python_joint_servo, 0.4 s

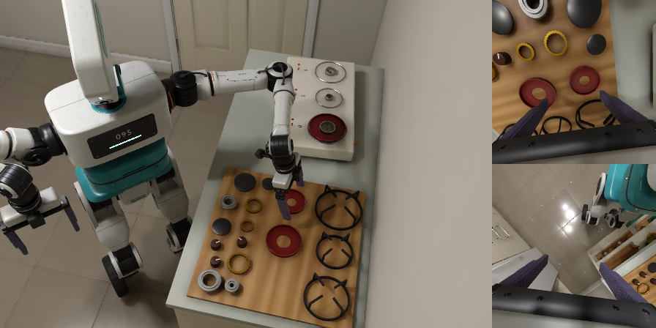R joints -6 130 30 117 -45 88 -141, 330 -291 284, 0 0 -100, 0 100 0, 128. L joints 87 74 -85 110 -103 89 -106, 457 414 92, 18 15 -97, -62 78 0, 128. Torso joints 357. Base. Camera 1138 -163 1452, -52 30 -80, 50 87 0
right.servo_j([-0.104, 2.275, 0.527, 2.038, -0.788, 1.540, -2.454])
right.gripper.move(0.128)
left.servo_j([1.523, 1.292, -1.476, 1.912, -1.794, 1.559, -1.856])
left.gripper.move(0.128)
torso.move(0.357)
base.move(0.000, 0.000, 0.000)

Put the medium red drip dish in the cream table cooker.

right.servo_j([-0.100, 2.280, 0.531, 2.028, -0.778, 1.550, -2.459])
left.servo_j([1.548, 1.067, -1.556, 1.795, -1.850, 1.464, -1.937])
torso.move(0.352)
